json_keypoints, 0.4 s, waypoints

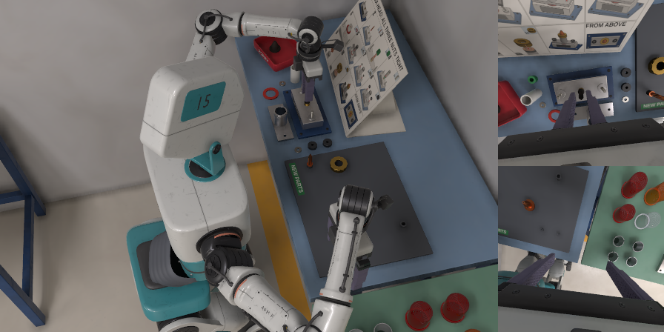R 320 -300 173, 0 0 -100, 0 -100 0, 128. L 474 313 82, 0 1 -100, -12 -99 -1, 26. Base. Camera -43 -844 1425, 15 57 -81, 95 -32 -4
{"right": {"points": [319.9, -299.6, 292.7, 319.8, -225.6, 172.7, 319.8, -373.6, 172.7]}, "left": {"points": [473.7, 312.0, 202.2, 471.0, 289.9, 82.1, 476.4, 335.5, 82.3]}, "base": [0.0, 0.0, 0.000]}

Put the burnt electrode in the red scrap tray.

{"right": {"points": [319.5, -299.5, 292.7, 319.5, -225.5, 172.8, 319.5, -373.5, 172.7]}, "left": {"points": [474.1, 312.4, 187.5, 471.2, 289.6, 67.5, 476.7, 335.2, 67.5]}, "base": [-0.1, 0.0, 0.000]}
